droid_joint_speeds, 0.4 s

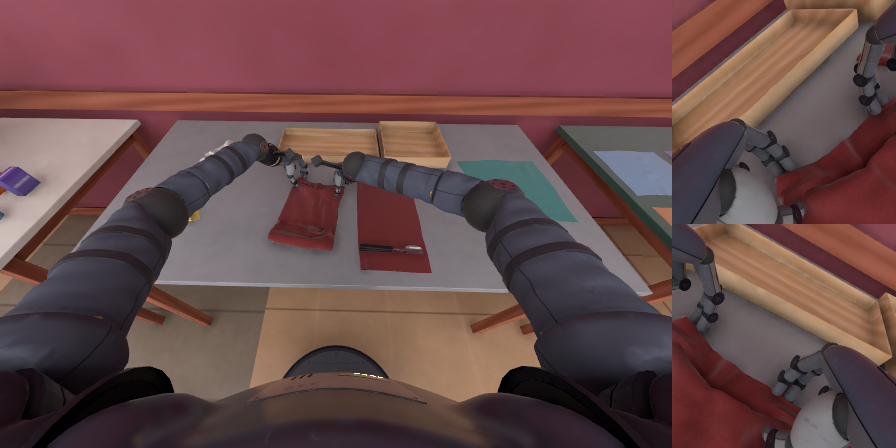R joints 71 13 -92 63 44 -50 76, 686 -5 16, 2 20 -98, 100 -8 1, 31, tips 15 24 125, 24 69 125, 7 72 125, -10 41 66, -21 39 60. L joints 69 19 -77 41 89 -43 -8, 728 131 16, -8 -19 -98, -91 41 0, 31, tips 15 -25 125, 23 -70 125, 6 -71 125, -10 -40 66, -21 -39 60. Torso joints 683. Base. Head 0 54. Camera 122 0 584, 58 0 -81, 0 -100 0

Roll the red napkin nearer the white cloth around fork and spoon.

[0.00, 0.00, 0.00, 0.00, 0.00, 0.00, 0.00, 0.82, 0.000, 0.014, 0.000, 0.000, -0.016, 0.000, 0.000, -0.011, 0.002, 0.000, 0.000, 0.000, 0.000, 0.000, 0.000, 0.00, 0.00, 0.00, 0.00, 0.00, 0.00, 0.00, 0.81, 0.001, -0.013, 0.000, 0.000, 0.014, 0.003, 0.001, 0.014, 0.001, 0.000, 0.000, 0.000, 0.000, 0.000, 0.000, 0.000, 0.000, 0.000, 0.000, 0.00, 0.00]
